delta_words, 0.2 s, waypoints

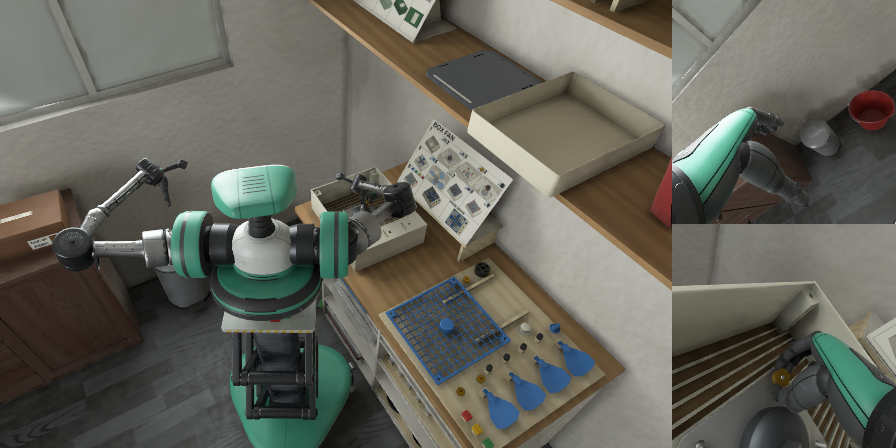R 124 1460 1442, -1 100 0, 55 0 83, 21, tips 15 29 124, 24 63 125, 6 66 126, -10 40 66, -22 39 60. L -614 1175 1210, 0 100 0, 42 0 -91, 96, tips 15 12 123, 21 -106 124, 4 -106 125, -13 -107 122, -28 -104 102. Base. Camera 2271, 0 74 67, 100 1 0

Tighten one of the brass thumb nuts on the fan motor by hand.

R right 1 down 1 tipnear 1 cw 28 close 18t503528490i498488496m499484494r500500497l501500497 L right 0
